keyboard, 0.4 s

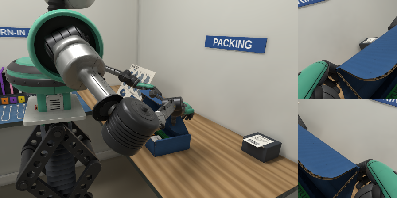R 143 368 879, -1 88 47, 61 -37 71, 45, tips 15 18 124, 21 78 125, 4 77 125, -13 79 121, -27 80 110. L 39 368 1105, 35 89 -30, -93 37 -1, 39, tips 13 -20 124, 21 -75 125, 4 -74 125, -12 -69 122, -27 -71 109. Base. Camera 524, 1 30 95, 100 -4 0

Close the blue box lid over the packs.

R> a8 f25 s6 i1 e1 l2 x1 thumb 0 -1 1 L> a14 r11 w20 i2 e1 l2 z34 thumb 0 23 1 index 0 -20 2 middle 0 -24 2 ring 0 -26 2 little -1 -24 -2
